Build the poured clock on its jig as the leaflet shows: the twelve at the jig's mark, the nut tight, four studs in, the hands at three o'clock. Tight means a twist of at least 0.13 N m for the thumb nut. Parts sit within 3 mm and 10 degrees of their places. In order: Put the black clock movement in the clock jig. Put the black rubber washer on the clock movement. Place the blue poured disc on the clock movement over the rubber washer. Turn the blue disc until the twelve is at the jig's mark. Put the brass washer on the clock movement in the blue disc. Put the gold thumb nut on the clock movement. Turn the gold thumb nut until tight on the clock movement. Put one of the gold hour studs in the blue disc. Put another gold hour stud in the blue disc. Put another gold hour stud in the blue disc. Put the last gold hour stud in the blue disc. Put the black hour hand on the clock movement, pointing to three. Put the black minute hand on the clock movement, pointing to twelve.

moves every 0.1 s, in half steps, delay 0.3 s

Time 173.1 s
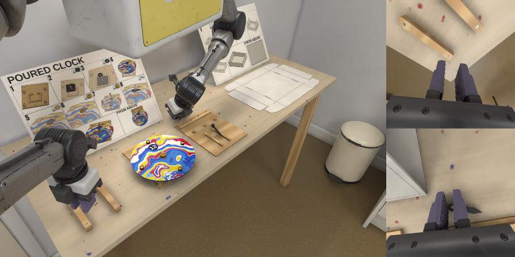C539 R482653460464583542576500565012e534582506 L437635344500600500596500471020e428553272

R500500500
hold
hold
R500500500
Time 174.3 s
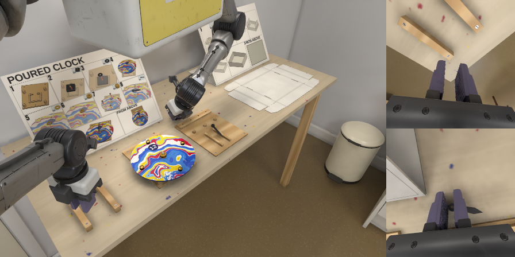C539 R482653460464583542576500565026e534582506 L437635344500600500596500471020e428553272

hold
hold
R506490494494504500500
R509482488485514499500
R509484490471530496500
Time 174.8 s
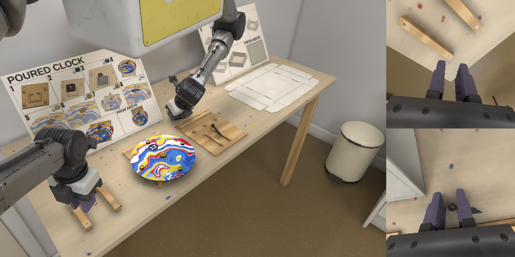C539 R482653460464583542576500565021e534582506 L437635344500600500596500471020e428553272

R504492494457544494500
R503496497452554490500
R504498499452558485500
R504498499457556481500
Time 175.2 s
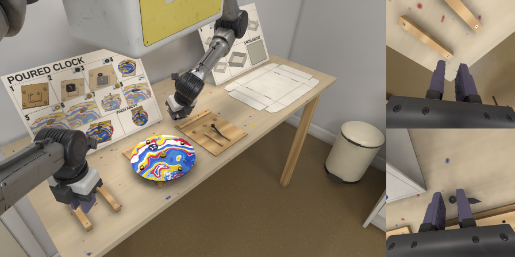C539 R483651458473591532587509548021e536579507 L437635344500600500596500471020e428553272

R502498499461554480500
R501498497470544483500
R501500497480532486500
R503500497489516493500
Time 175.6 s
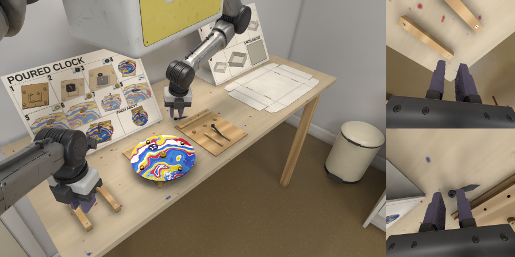C539 R484650457495600506600505503021e538576511 L437635344500600500596500471020e428553272

R500500500497506497500
hold
hold
R501510502500492500500
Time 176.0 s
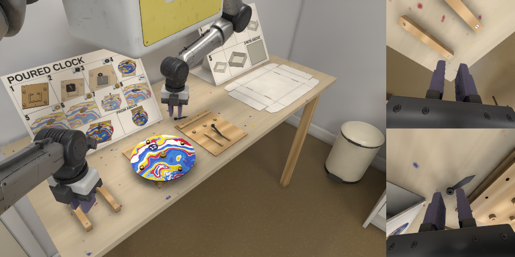C539 R484650457500600500600500492021e538575512 L437635344500600500596500471020e428553272

R499520504500484500500
R499522503500486500500
R497518499
R499516498
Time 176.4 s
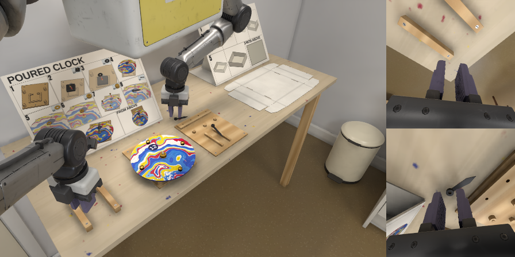C539 R484652457500600500600500497021e537575512 L437635344500600500596500471020e428553272

R500512500
R500508500
hold
hold
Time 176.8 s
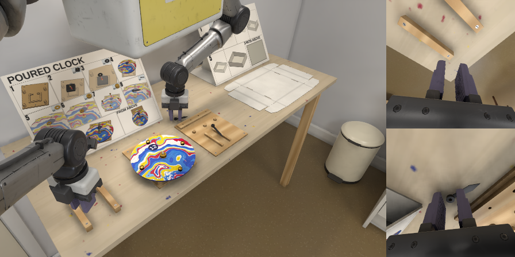C539 R484655457500600500600500500021e536576511 L437635344500600500596500471020e428553272

R500498500500500500479
hold
hold
hold
hold
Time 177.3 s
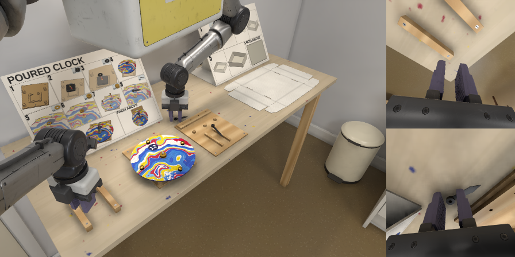C539 R484656457500600500600500500021e536577511 L437635344500600500596500471020e428553272

hold
hold
hold
R499478492500498500500
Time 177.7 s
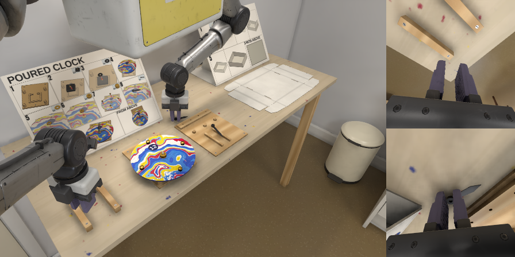C539 R484656457500600500600500500012e536577511 L437635344500600500596500471020e428553272

R497454480500494500500
R494442449500488500500
R492446420500484500500
R490454397500482500500
R488460391500482500500
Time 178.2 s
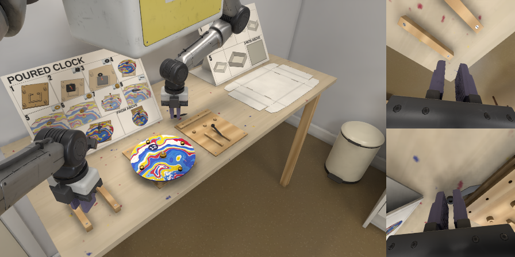C539 R484648453500600500600500504012e536577510 L437635345500600500596500471020e428553272

R488466391500480500500e456562426
R488470391500480500500
R488476390500480500500
R489482387500482500500
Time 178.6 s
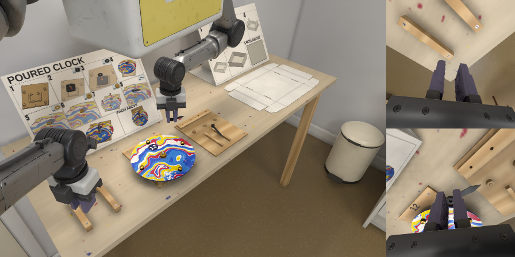C539 R481640431500600500599500517012e529589497 L437635344500600500596500471020e428553272

R488490390500482500500
R489500400500482500500
R493516434499488498500
R495530470499494498500
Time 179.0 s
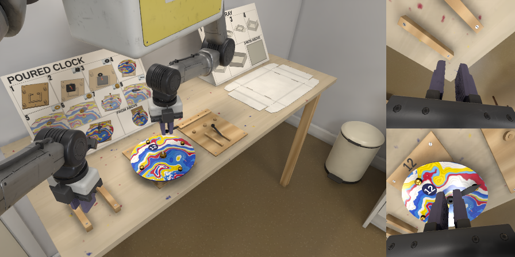C539 R479636406499600500595501532012e520600478 L437635344500600500596500471020e428553272

R498526494
R498516501
hold
hold
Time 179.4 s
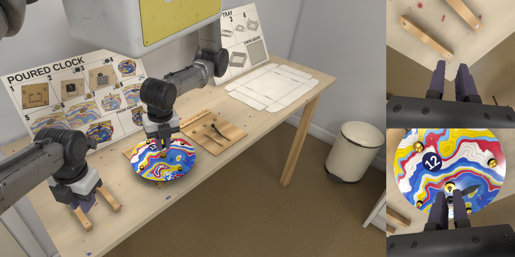C539 R478640400500600500593500536012e516602471 L437635345500600500596500471020e428553272

hold
hold
R500504500
R499508498
R499510498
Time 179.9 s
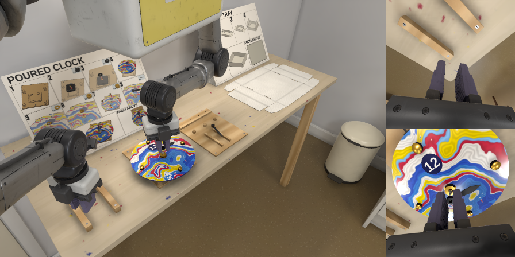C539 R478641400500600500593500536012e516602471 L437635344500600500596500471020e428553272

R499510498
R502510499
R500510500
R500510500
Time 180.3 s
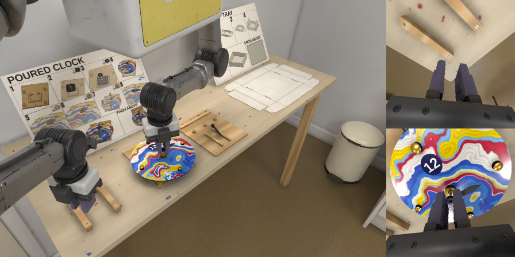C539 R477643399500600500593500536012e516602471 L437635344500600500596500471020e428553272

R500510500
R500508500
R501508502
R500510500
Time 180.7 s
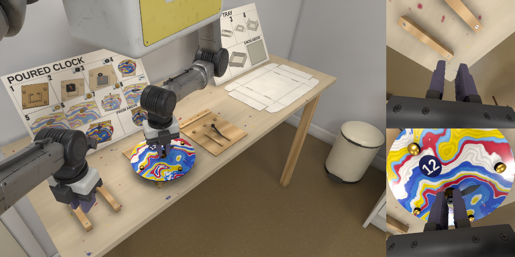C539 R477645399500600500593500536012e516602471 L437635344500600500596500471020e428553272

R500510500
hold
hold
R500500500
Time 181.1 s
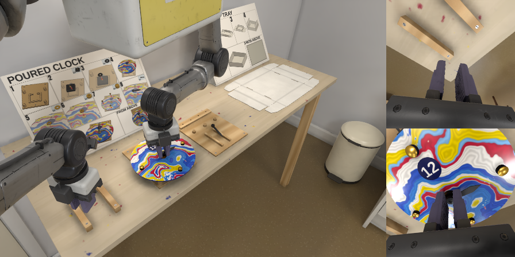C539 R477646400500600500593500536012e516602471 L437635345500600500596500471020e428553272

hold
hold
hold
hold
hold
R500500500500500500514
R500500500500500500509
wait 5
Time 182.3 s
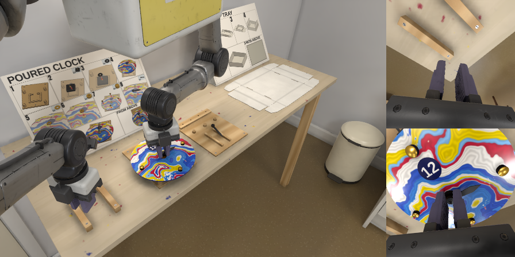C539 R477646400500600500593500536019e516602471 L437635344500600500596500471020e428553272

hold
R504480505500494500500
R513464512500486500500
R536464536500466500500
R560478559500448500500
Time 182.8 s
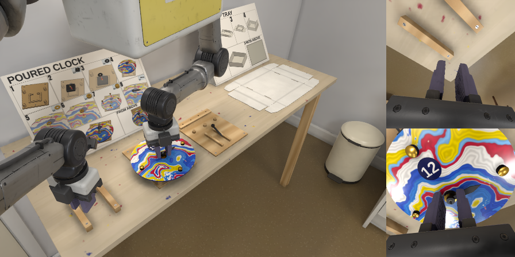C539 R478643400500600500592500538021e516602472 L437635344500600500596500471020e428553272

R575492577500436500500
R578498580500432500500
R577504577500432500500
R574510575500434500500
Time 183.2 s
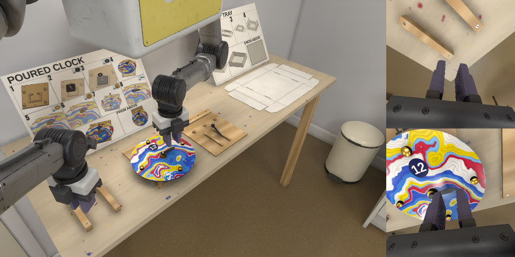C539 R488639410500600500577500564021e518597486 L437635344500600500596500471020e428553272

R574514580500434500500
R575514584500434500500
R572516582500436500500e529432575
R567520574500440500500e550432556
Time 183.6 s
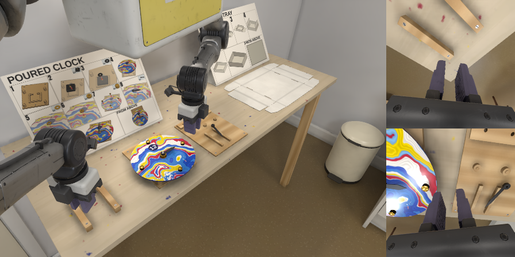C539 R503641426500600500538501592021e521586505 L437635344500600500596500471020e428553272

R551522554502452499500e552448532
R534522535502466499500e531470516
R514514514500482500500
hold
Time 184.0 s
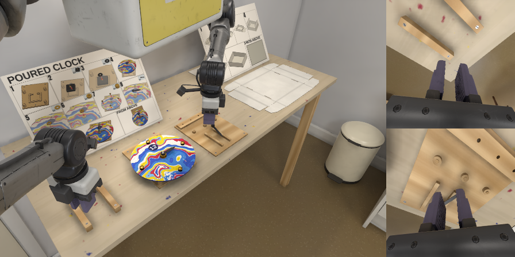C539 R517645441500600500497500600021e529573517 L437635345500600500596500471020e428553272

R500500500
hold
hold
R497508499500502500500
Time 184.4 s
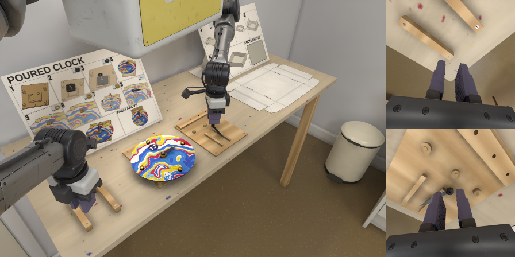C539 R519646442500600500489500599021e530572518 L437635344500600500596500471020e428553272

R499518498500504500500
R499524498
R500522500
R500516500
R500512500
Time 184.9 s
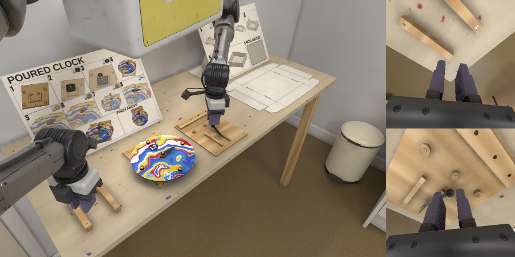C539 R519649442500600500491500600021e530573518 L437635344500600500596500471020e428553272

hold
hold
R500500500
R500500500500500500479
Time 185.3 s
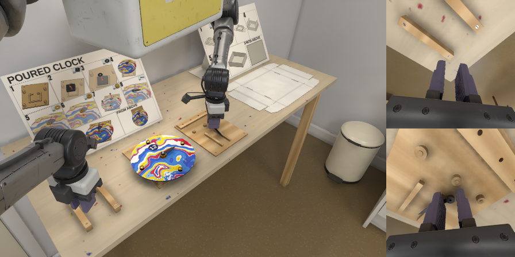C539 R519652442500600500491500600021e529574517 L437635344500600500596500471020e428553272

hold
hold
hold
hold
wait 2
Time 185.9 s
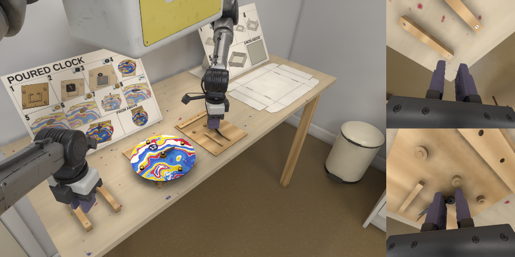C539 R519652442500600500491500600012e529574517 L437635344500600500596500471020e428553272

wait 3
R499486496500510500500
R493470492500524500500
R482464481500546500500
R470470470500564500500
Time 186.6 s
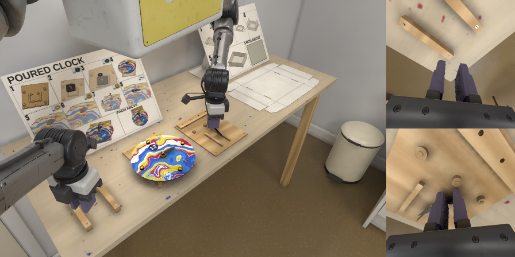C539 R518650442500600500496500600012e530574517 L437635344500600500596500471020e428553272

R463476462500574500500
R460478461500576500500
R460482459500578500500
R462482459500578500500
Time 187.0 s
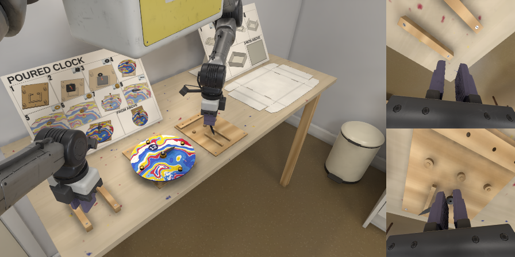C539 R513645437500600500533500594012e534576513 L437635344500600500596500471020e428553272

R461484457500578500500
R459486457500578500500
R458488456500578500500
R461488457501576502500e509532437
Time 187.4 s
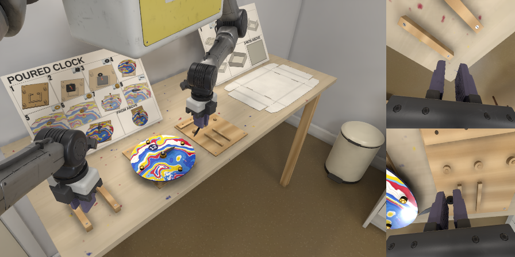C539 R505641429500600500578500563012e537583503 L437635344500600500596500471020e428553272

R462488459501576502500
R460488459501578502500
R459488457500578500500
R460490455500576500500
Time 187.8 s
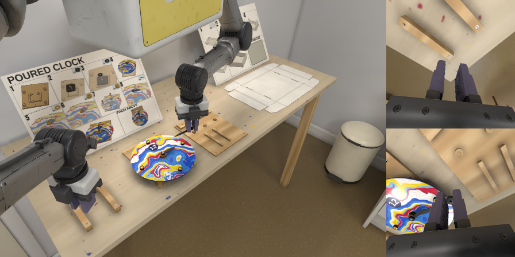C539 R497638420500600500599500512012e539589490 L437635344500600500596500471020e428553272

R460492455500576500500
R460496455500578500500
R458496456500578500500
R458496456501578502500
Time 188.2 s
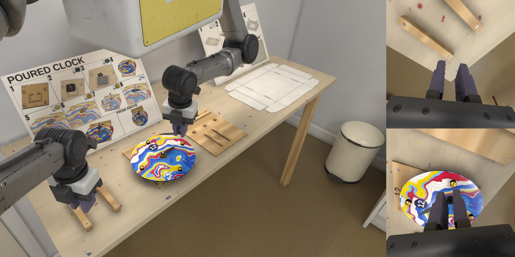C539 R488636410500600500588500452012e542594473 L437635344500600500596500471020e428553272

R460500459501574502500
R466508464501568502500
R479520476498546501500
R492530490500524500500
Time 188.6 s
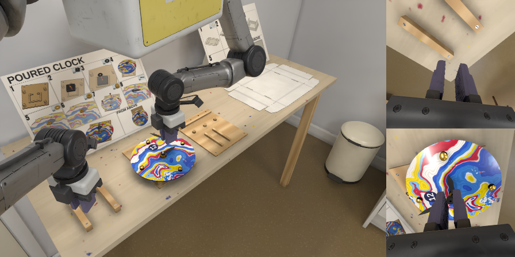C539 R480636401500600500551500414012e544595453 L437635344500600500596500471020e428553272

R498524501
R501512502
R500504500
hold
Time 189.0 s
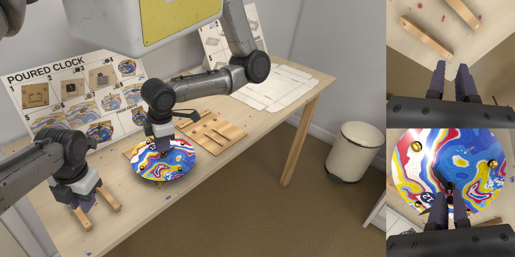C539 R478641399500600500536501407012e544595446 L437635345500600500596500471020e428553272

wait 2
R500502500
R498504501500502500500
R498508501
R500508500e496502508
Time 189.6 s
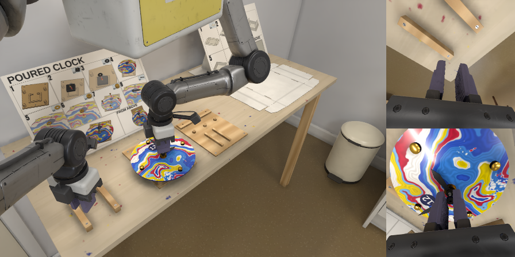C539 R478641399500600500536500407012e544595446 L437635344500600500596500471020e428553272

R500508500
R499506503
R498508501
R500508500
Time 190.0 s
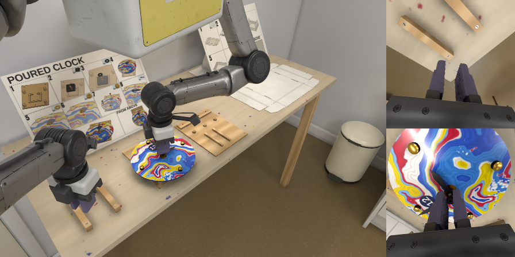C539 R478643399500600500535501406012e544595447 L437635344500600500596500471020e428553272

R500510500
R500508500
R500508500
hold
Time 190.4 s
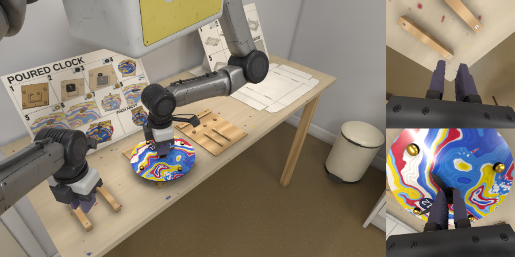C539 R478644399500600500535500406012e543595447 L437635344500600500596500471020e428553272

R500500500
hold
hold
hold
hold
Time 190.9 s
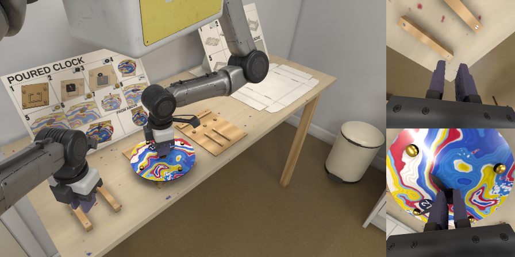C539 R478645399500600500535500406012e543595447 L437635344500600500596500471020e428553272

hold
R500500500500500500515
R500500500500500500509
hold
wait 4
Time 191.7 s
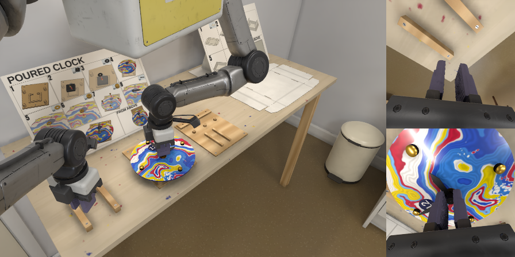C539 R478645399500600500535500406021e543595447 L437635344500600500596500471020e428553272

hold
R506482504500498500519
R515468512500496500500
R540466528498492501500
R564476543500486500500
R583486553500482500500
